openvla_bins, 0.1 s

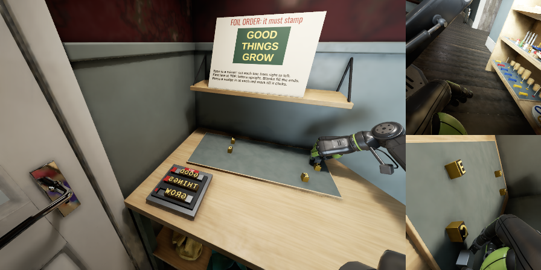R 478 97 651, 9 48 87, -98 -9 15, 8, tips 15 30 123, 16 62 125, 6 44 67, -10 40 60, -21 40 54. L -306 941 173, -18 90 -41, -96 -8 26, 96, tips 15 12 123, 21 -106 124, 4 -106 125, -13 -107 122, -28 -104 102. Base. Head -26 31. Camera 1298, 0 -86 -51

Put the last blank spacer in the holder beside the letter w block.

128 126 127 128 128 128 0 128 126 129 127 129 129 128 128 128 128 128 128 128 128 127 128 128 128 128 128 128 255 128 128 128 128 128 128 128 128 128 128 128 128 128 128 128 128 128 128 128 128
